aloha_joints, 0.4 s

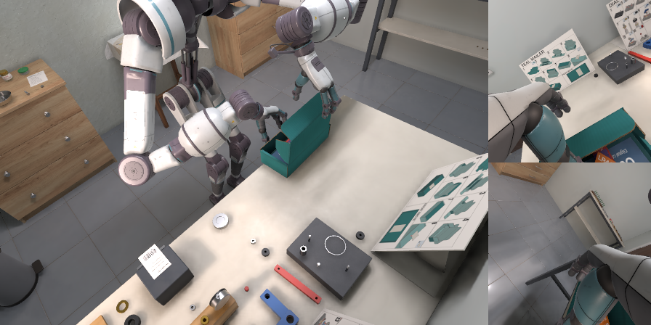R joints 33 41 -44 137 48 -70 -38, 422 -20 36, 33 2 -94, -8 100 0, 92, tips 21 2 153, 30 114 155, 5 114 154. L joints 94 31 -73 125 54 -103 82, 578 -20 264, -10 1 -99, -99 4 11, 100, tips 21 2 153, 30 -118 155, 6 -118 155. Torso joints 511. Base. Camera 946 -709 907, -47 44 -77, 76 64 -10
[1.649, 0.547, -1.272, 2.184, 0.938, -1.791, 1.423, 0.84, 0.021, 0.002, 0.153, 0.030, -0.118, 0.155, 0.006, -0.118, 0.155, 0.574, 0.707, -0.761, 2.383, 0.829, -1.229, -0.670, 0.77, 0.021, 0.002, 0.153, 0.030, 0.114, 0.155, 0.005, 0.114, 0.154, 0.511, 0.000, 0.000, 0.000]

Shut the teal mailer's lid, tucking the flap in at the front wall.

[1.648, 0.548, -1.271, 2.184, 0.938, -1.789, 1.423, 0.84, 0.022, 0.002, 0.153, 0.030, -0.118, 0.155, 0.006, -0.119, 0.154, 0.581, 0.694, -0.767, 2.373, 0.825, -1.230, -0.670, 0.78, 0.021, 0.001, 0.153, 0.030, 0.114, 0.155, 0.005, 0.115, 0.154, 0.511, 0.000, 0.000, 0.000]
